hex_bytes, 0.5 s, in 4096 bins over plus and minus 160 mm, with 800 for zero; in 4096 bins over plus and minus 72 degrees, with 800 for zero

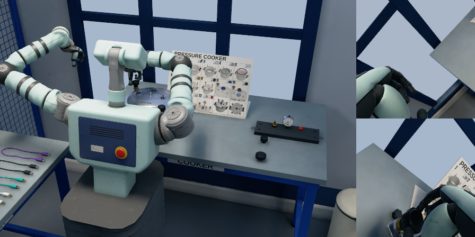R -214 893 1794, 0 100 0, 56 0 83, 19, tips 15 18 91, 14 61 91, 5 37 53. L -487 808 1830, 0 100 0, -28 0 -96, 18, tips 14 -18 91, 14 -60 92, 5 -37 63. Base. Camera 1924, -1 52 85, 100 1 0

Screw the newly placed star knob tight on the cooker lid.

7FE7FA7FA7FD802AC7C198097928187EE87B81D8008008008008037FF800800800C85800800800800800800800800800800800800
